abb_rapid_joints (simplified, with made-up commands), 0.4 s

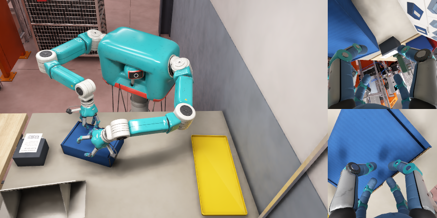R joints 89 32 -74 97 84 -83 -103, 454 -27 113, 15 7 -99, -98 -10 -15, 30, tips 0 -23 123, 23 0 124, 0 20 122, -24 0 124. L joints 75 42 -55 74 -74 61 73, 594 77 177, 17 -71 -69, 86 45 -25, 75, tips 0 44 123, 44 0 123, 0 -44 123, -42 0 123. Torso joints 443. Base. Camera 1076 605 1061, -67 -26 -70, -43 90 7
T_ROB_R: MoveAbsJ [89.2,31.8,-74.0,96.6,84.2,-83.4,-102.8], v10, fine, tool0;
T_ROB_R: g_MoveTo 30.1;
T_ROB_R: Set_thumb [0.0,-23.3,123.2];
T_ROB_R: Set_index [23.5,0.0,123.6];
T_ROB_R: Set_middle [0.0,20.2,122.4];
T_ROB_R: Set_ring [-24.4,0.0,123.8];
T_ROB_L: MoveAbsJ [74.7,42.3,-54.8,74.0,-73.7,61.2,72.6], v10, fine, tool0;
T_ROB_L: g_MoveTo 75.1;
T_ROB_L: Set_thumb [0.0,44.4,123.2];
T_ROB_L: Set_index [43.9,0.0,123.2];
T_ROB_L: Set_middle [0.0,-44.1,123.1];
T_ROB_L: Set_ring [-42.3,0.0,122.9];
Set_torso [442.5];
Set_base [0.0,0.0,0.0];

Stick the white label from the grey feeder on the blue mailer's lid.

T_ROB_R: MoveAbsJ [79.2,51.4,-70.5,112.4,71.1,-69.7,-99.7], v300, fine, tool0;
T_ROB_R: g_MoveTo 33.9;
T_ROB_R: Set_thumb [0.0,-23.6,123.2];
T_ROB_R: Set_index [24.6,0.0,124.0];
T_ROB_R: Set_middle [0.0,24.2,123.5];
T_ROB_R: Set_ring [-24.0,0.0,123.8];
T_ROB_L: MoveAbsJ [74.7,47.3,-58.4,84.3,-77.0,57.9,97.3], v150, fine, tool0;
T_ROB_L: g_MoveTo 46.0;
T_ROB_L: Set_thumb [0.0,31.1,123.3];
T_ROB_L: Set_index [24.8,0.0,123.3];
T_ROB_L: Set_middle [0.0,-25.0,123.2];
T_ROB_L: Set_ring [-23.2,0.0,123.0];
Set_torso [445.5];
